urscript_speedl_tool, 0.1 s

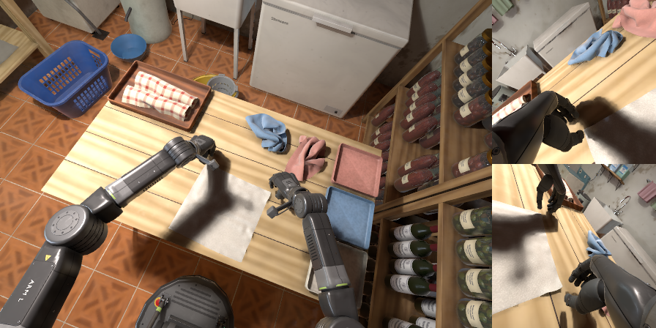R 186 814 237, -1 100 1, -33 -2 94, 22, tips 15 28 125, 21 65 126, 4 65 126, -12 66 122, -27 68 110. L -67 826 363, 4 100 -7, -42 -5 -91, 24, tips 15 -27 125, 21 -66 126, 4 -66 125, -12 -67 122, -27 -69 110. Base. Camera 858, 9 92 38, 100 -9 0

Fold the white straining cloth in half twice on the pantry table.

speedl(in_tool([-0.003, -0.006, -0.054, -0.12, 0.01, 0.29]), a=5) # right
rq_move(197) # right
set_thumb([0.000, 0.000, 0.000]) # right
set_index([0.000, 0.000, 0.000]) # right
set_middle([0.000, 0.000, 0.000]) # right
set_ring([0.000, 0.000, 0.000]) # right
set_little([0.000, 0.000, 0.000]) # right
speedl(in_tool([0.001, -0.009, -0.072, 0.24, -0.13, 0.00]), a=5) # left
rq_move(190) # left
set_thumb([0.000, 0.000, 0.000]) # left
set_index([0.000, 0.000, 0.000]) # left
set_middle([0.000, 0.000, 0.000]) # left
set_ring([0.000, 0.000, 0.000]) # left
set_little([0.000, 0.000, 0.000]) # left
set_base([0.000, 0.000, 0.00])
